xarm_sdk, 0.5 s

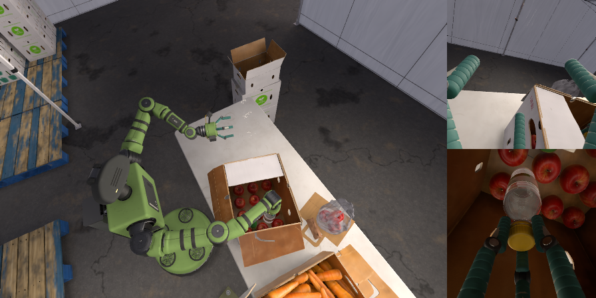R 657 -247 262, 9 1 -100, -70 71 -6, 30. L 631 187 504, 97 -25 0, -15 -59 79, 102. Camera 410 -477 1455, 11 50 -86, 92 -37 -10
right.set_servo_cartesian([656.9, -246.9, 261.7, -176.8, 3.9, -135.3])
right.set_gripper_position(246)
left.set_servo_cartesian([631.3, 186.7, 504.3, 90.1, -37.8, 75.5])
left.set_gripper_position(850)

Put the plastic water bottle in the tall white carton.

right.set_servo_cartesian([656.0, -246.9, 248.4, -176.8, 4.0, -135.3])
right.set_gripper_position(0)
left.set_servo_cartesian([630.6, 186.6, 504.8, 90.1, -37.8, 75.6])
